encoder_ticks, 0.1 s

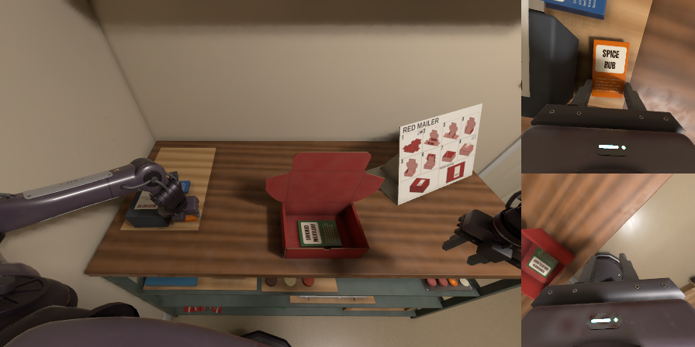R joints 117 74 -119 109 -80 2 -31, 447 -372 1052, 11 0 -99, -42 -91 -5, 41. L joints 39 74 -62 105 -60 -29 -46, 440 380 887, 24 10 -97, 40 -92 0, 57. Torso joints 822. Base. Head 16 47. Camera 132 22 1533, 65 19 -73, 27 -96 0
3376,2892,697,3294,1142,2073,1696,41,2495,2886,1337,3244,1361,1721,1524,57,822,0,0,2048,2229,2583

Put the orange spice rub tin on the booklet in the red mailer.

3376,2893,697,3294,1142,2073,1696,41,2516,2903,1357,3274,1313,1733,1555,47,823,0,0,2048,2228,2583
